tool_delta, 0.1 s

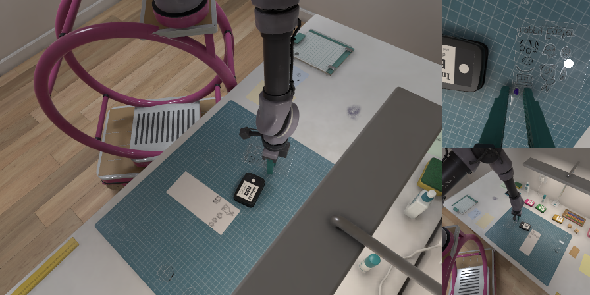R 85 842 457, 0 100 0, 39 0 92, 20. Camera 857, -7 84 53, 100 8 0

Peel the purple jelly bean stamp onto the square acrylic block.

R500500500500500500496
